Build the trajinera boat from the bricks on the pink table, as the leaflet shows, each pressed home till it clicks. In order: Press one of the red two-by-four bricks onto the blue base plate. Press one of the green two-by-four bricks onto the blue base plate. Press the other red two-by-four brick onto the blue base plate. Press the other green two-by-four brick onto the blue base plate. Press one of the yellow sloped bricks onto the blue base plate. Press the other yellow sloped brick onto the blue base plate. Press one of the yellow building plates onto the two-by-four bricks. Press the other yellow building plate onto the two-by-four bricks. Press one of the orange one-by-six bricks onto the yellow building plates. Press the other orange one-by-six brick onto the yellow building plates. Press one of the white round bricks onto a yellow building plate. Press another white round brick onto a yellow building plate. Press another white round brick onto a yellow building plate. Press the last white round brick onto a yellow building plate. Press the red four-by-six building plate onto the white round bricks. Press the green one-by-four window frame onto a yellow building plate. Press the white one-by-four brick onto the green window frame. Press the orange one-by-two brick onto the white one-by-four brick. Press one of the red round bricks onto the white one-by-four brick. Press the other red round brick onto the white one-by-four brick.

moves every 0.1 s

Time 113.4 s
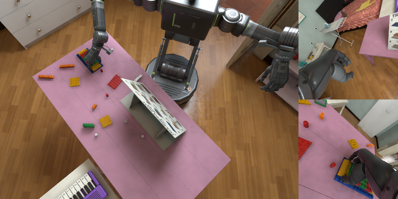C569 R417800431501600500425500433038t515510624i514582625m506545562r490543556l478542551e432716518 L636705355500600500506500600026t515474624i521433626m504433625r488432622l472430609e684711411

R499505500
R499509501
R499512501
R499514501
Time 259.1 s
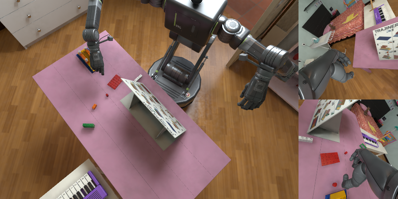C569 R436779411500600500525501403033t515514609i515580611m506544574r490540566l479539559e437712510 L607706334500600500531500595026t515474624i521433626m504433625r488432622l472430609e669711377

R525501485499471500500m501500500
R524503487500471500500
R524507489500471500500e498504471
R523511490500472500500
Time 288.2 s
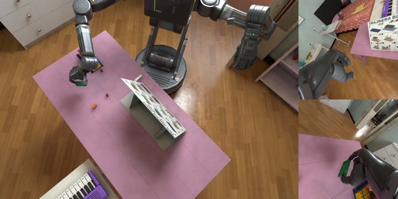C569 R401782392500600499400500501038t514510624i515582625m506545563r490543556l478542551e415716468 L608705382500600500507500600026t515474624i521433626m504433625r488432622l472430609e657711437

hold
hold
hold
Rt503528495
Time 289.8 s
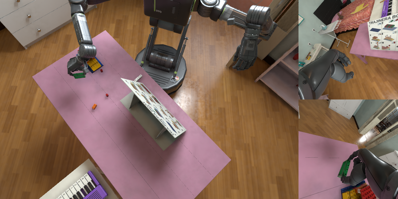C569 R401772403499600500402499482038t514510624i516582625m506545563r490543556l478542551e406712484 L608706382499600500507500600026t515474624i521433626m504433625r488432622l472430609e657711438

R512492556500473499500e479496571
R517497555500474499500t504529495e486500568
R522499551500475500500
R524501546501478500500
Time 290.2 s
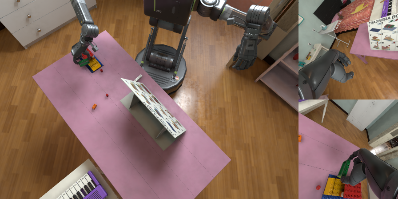C569 R407770424500600499414499448039t516510624i516582625m506545563r490543556l478542551e400711511 L608706382500600500507500600026t515474624i521433626m504433625r488432622l472430609e657711437

R522505536501482499500
R517509526501487499500
R509511514500493499500
R503511505
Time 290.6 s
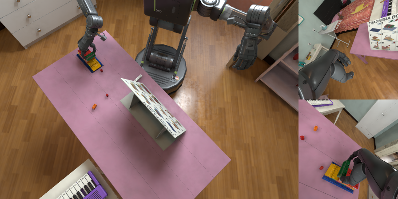C569 R414773435500600500426500433039t516510624i516582625m506545563r490543556l478542551e400714524 L608705382500600500507500600026t515474624i521433626m504433625r488432622l472430609e657711437

R500508500
hold
R500501500
hold
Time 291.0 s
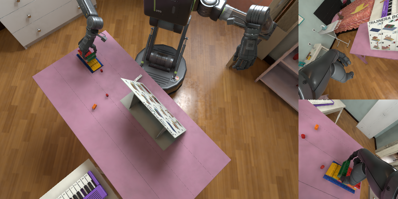C569 R414775435500600500426500433039t516510624i516582625m506545563r490543556l478542551e400714524 L608706382500600500507500600026t515474624i521433626m504433625r488432622l472430609e657711437

hold
R500499500
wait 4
R500499499
Rt501529495
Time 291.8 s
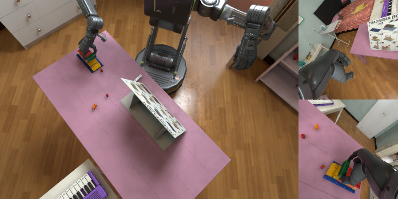C569 R414776435501600500426500433039t516510624i516582625m506545563r490543556l478542551e400714524 L608706382500600500507500600026t515474624i521433626m504433625r488432622l472430609e657711437

hold
hold
R498505500
R497511500
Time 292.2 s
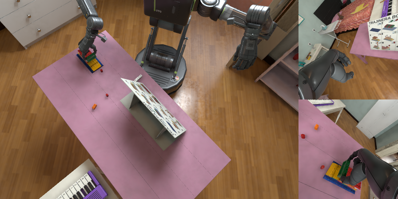C569 R413777435501600500426500433039t516510624i516582625m506545563r490543556l478542551e400714524 L608706382500600500507500600026t515474624i521433626m504433625r488432622l472430609e657711437

R498517500
R499519500
R499519500
R499517500
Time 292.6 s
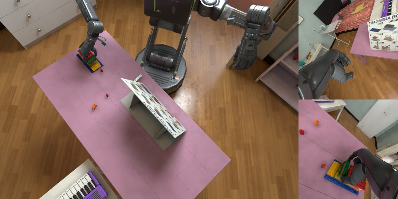C569 R413784435501600500426500433039t516510624i516582625m506545563r490543556l478542551e400716522 L608706382500600500507500600026t515474624i521433626m504433625r488432622l472430609e657711437

R500513500
R500510501
R500506501
R500504500
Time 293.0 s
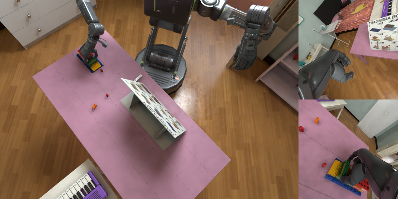C569 R413788435501600500426500433039t516510624i516582625m506545563r490543556l478542551e400717521 L608706382500600500507500600026t515474624i521433626m504433625r488432622l472430609e657711437

R500502500
hold
R500501501
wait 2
R500500501
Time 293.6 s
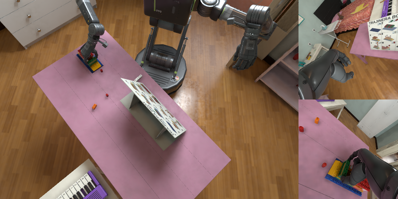C569 R413788435500600499426500433039t516510624i516582625m506545563r490543556l478542551e400717521 L608706382500600500507500600026t515474624i521433626m504433625r488432622l472430609e657711437

R500499501
hold
R500500501
hold
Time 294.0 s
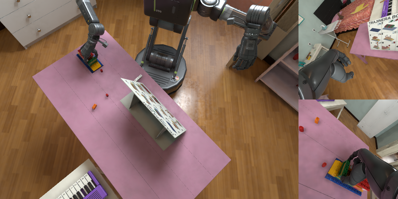C569 R413788435500600500426500433039t516510624i516582625m506545563r490543556l478542551e400717521 L608706382500600500507500600026t515474624i521433626m504433625r488432622l472430609e657711437

R500501501
hold
hold
R500501500500501500500
hold
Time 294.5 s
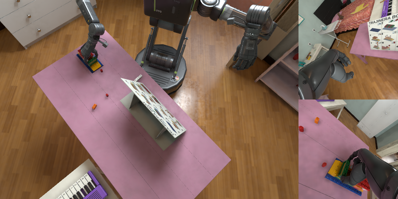C569 R413789435500600499425500433039t516510624i516582625m506545563r490543556l478542551e400717521 L608706382500600500507500600026t515474624i521433626m504433625r488432622l472430609e657711437

R500502500
R500504501
R500507501
R499509501
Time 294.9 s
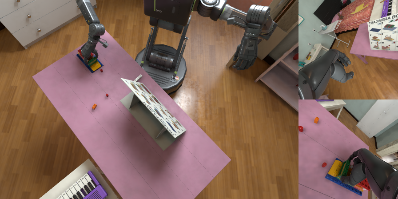C569 R413789435500600499425499434039t516510624i516582625m506545563r490543556l478542551e400717521 L608706382500600500507500600026t515474624i521433626m504433625r488432622l472430609e657711437

R499510501
R499509501
R499508501502500498500e500498496
R499508501503500497500
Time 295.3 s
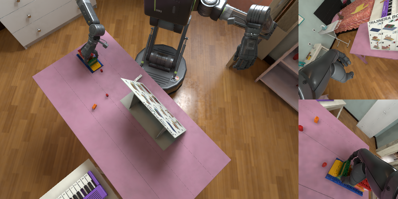C569 R413790435501600499425500434039t516509624i515581625m506545563r490543556l478542551e400717521 L608706382499600500507500600026t515474624i521433626m504433625r488432622l472430609e657711438

hold
R500507501502500499500
R500504502501500500500
R501501502499500501500
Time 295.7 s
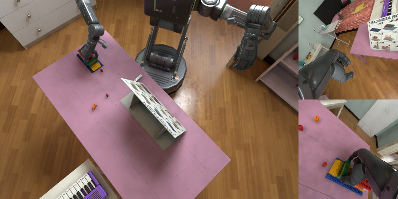C569 R413790435501600500425501434039t516509624i515581625m506545563r490543556l478542551e399716520 L608706382499600500507500600026t515474624i521433626m504433625r488432622l472430609e657711438

R501501501499500501500
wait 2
R500502501
hold
R500501501t500515499i501486499
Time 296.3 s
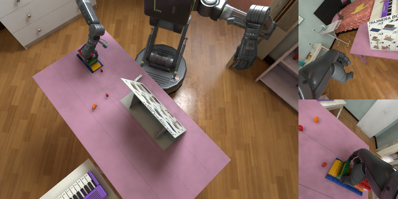C569 R413790435500600499425500434039t516509624i516582625m506545563r490543556l478542551e400716521 L608706382500600500507500600026t515474624i521433626m504433625r488432622l472430609e657711438

R500500501t499500500i500500501
Rt500499500i500501500
Rt500498500i500501500
Rt500498500i500501500
Rt500497500i500501500
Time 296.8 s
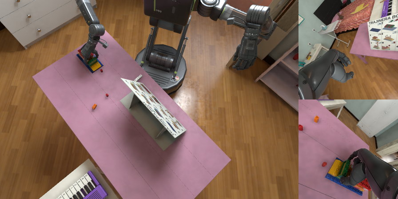C569 R413790435501600500425500434043t516506624i515585625m506545563r490543556l478542551e400716521 L608706382500600500507500600026t515474624i521433626m504433625r488432622l472430609e657711438

Rt500493500i500508500m500499504r500498504l500499503
Rt500492500i500510500m500500506r500499503
Rm500500506r500498507l501498506
Rt500498500m500500506r500500504l500499503
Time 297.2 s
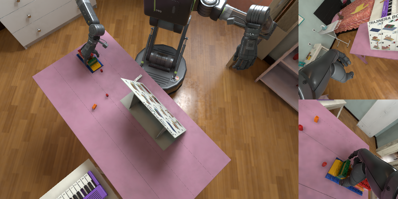C569 R413790435501600500425500434056t515498624i515594625m506544569r490541561l479540555e400716521 L608706382500600500507500600026t515474624i521433626m504433625r488432622l472430609e657711438

R500494500m500499505r500500504
R500486500m500499504r500500502l500500502
R509482493500499501500r500500502
R523483481500498501500
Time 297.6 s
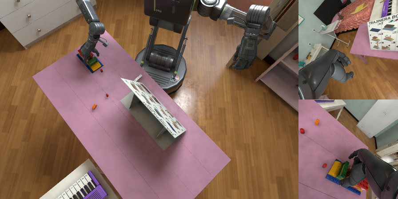C569 R415785434500600499426500433055t515498624i515595625m506543574r490541564l478540558e399716521 L608705382500600500507500600026t515474624i521433626m504433625r488432622l472430609e657711438

R537488471500497500500r500499501l500500502
R544494468501496500500r500499501e503496447 L500500499
R548498469501495500500r500499501l501500501e507496444
R551499471500495500500e511499444
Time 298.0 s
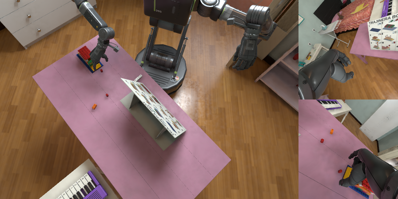C569 R433783421500600500430500429055t515498624i515595625m506543574r490540566l479540559e401715501 L608706382500600500507500600026t515474624i521433626m504433625r488432622l472430609e657711437

R553499476500496500500e515501445
R554500480500496500500l500499500e518501447
R555499482500496500500
R555499485500496500500
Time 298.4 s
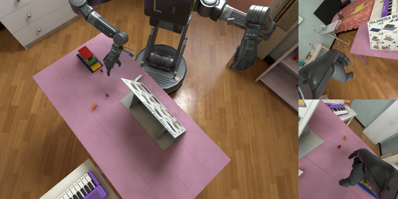C569 R455783413500600500434500425055t515498624i515595625m506543574r490540566l479539559e408715480 L608706382500600500507500600026t515474624i521433626m504433625r488432622l472430609e657711437

R556500490500495500500
R557500494500495500500e531504456
R556502497500496500500e532504459
R554505500500496500500e534506462
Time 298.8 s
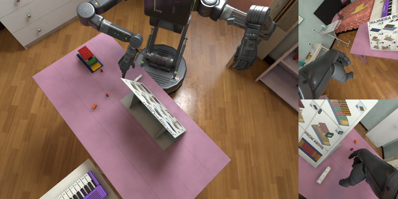C569 R477784410499600500438500421055t515498624i515595625m506543574r490540566l479539559e420717462 L608706382500600500507500600026t515474624i521433626m504433625r488432622l472430609e657711437

R544510502500497500500e529512471
R532516503500497500500e524512479
R518518503e515513489
R507515502e507509495
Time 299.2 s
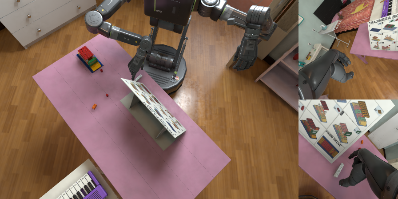C569 R489790411499600501441500419055t515498624i515595625m506543574r490540566l479539559e430722453 L608706381500600500507500600026t515474624i521433626m504433625r488432622l472430609e657711437

R501510501
hold
R499501501
hold
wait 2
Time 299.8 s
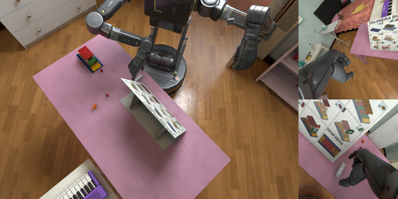C569 R489792411499600501441500419055t515498624i515595625m506543574r490540566l479539559e431724452 L608706382500600500507500600026t515474624i521433626m504433625r488432622l472430609e657711437

hold
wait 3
R500505501499505499500
R501511500499510499500
R501517500499510499500
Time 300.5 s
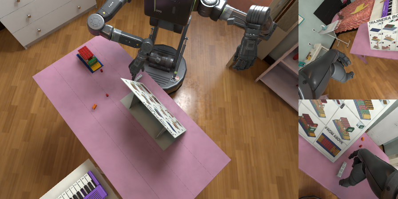C569 R489795411500600500434500424055t515498624i515595625m506543574r490540566l479539559e432726452 L608706382500600500507500600026t515474624i521433626m504433625r488432622l472430609e657711437

R500518500499507500500
R500516501500504500500
R500512501
R499507501
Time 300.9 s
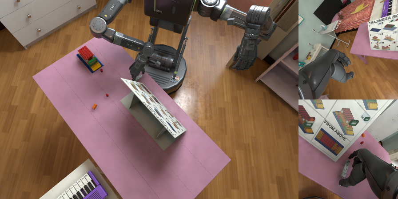C569 R490801410500600500431500428055t515498624i515595625m506543574r490540566l479539559e434731451 L608706382500600500507500600026t515474624i521433626m504433625r488432622l472430609e657711437

R499504501
hold
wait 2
Rt500503500i500497500
Rt500506500i500495500
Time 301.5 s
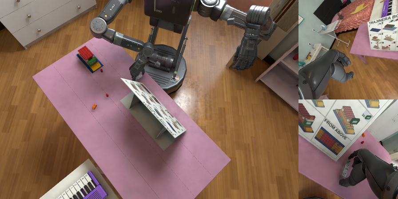C569 R489802410500600500431500428053t516500624i516593625m506543574r490540566l479539559e434732451 L608706382500600500507500600026t515474624i521433626m504433625r488432622l472430609e657711437

hold
Rt499505500i499495500
Rt499505500i499495500
Rt500505500i500495500
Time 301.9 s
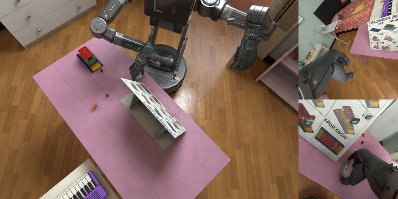C569 R489802410500600500431500428043t515507624i515586625m506543574r490540566l479539559e434732451 L608706382500600500507500600026t515474624i521433626m504433625r488432622l472430609e657711437

Rt500505500i500495500
Rt500504500i500495500
R500498501t500504500
R500493501t501514499i501487499m500500498r500500498l500501498
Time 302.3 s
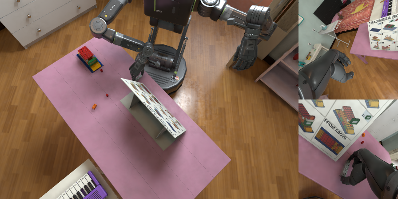C569 R490802410500600500431500428040t515509624i515584625m506543574r490540566l479539559e434732451 L608706382500600500507500600026t515474624i521433626m504433625r488432622l472430609e657711437

R500486501t501524497i502477497m500500497r500500497l501500497e499490498
R499477501t502526496i503474496m500500497r500500497l501501497e498485498
R499471501t502528496i503472495m500500497r500500497l501501497e497483499
R499478501m500500497r500500497
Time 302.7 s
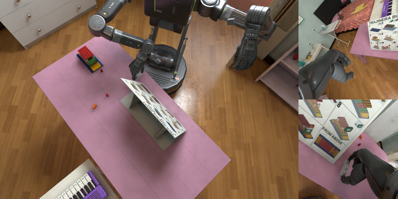C569 R490793410500600500431500428038t515510624i515583625m506543570r490540562l479540555e433727451 L608706382500600500507500600026t515474624i521433626m504433625r488432622l472430609e657711437

Rm500500497r500500497l500500498
Rm500500497r500500497l500500498
hold
Rm500500497r500501498l500501498
R499495501
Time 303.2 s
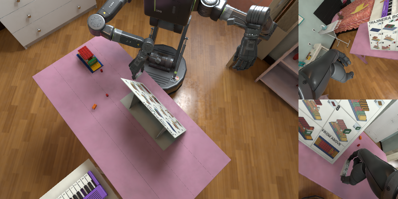C569 R489792410500600500431500428038t515510624i515583625m506543566r490540558l479540553e433726451 L608706381500600500507500600026t515474624i521433626m504433625r488432622l472430609e657711437

R499488501
R493478500m500501498r499501499l500501499
R485468499
R473465498500501500500e478476515
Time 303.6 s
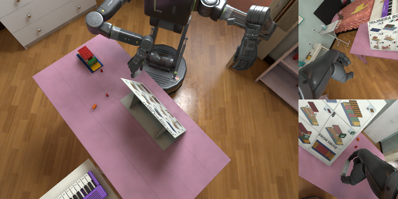C569 R487785410500600500431500428038t515510624i515583625m506544563r490541557l478542551e430722452 L608706381499600500507500600026t515474624i521433626m504433625r488432622l472430609e657711437

R461469499m500501499r500501499e471477524
R452478501500502500500e467482532
R447485503e466488538
R446492506500502500500e468493541
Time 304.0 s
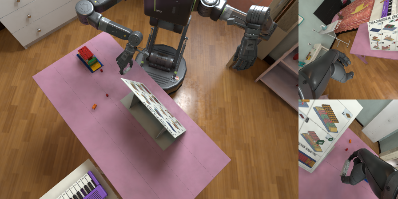C569 R469775410500600500429500429038t515511624i515583625m506545562r490542556l478542551e418714464 L608706382499600500507500600026t515474624i521433626m504433625r488432622l472430609e657711437

R446496509e471496543
R447498513500502500500e474497545
R447499516500502500500e476498547
R449499519500502500500e479499549
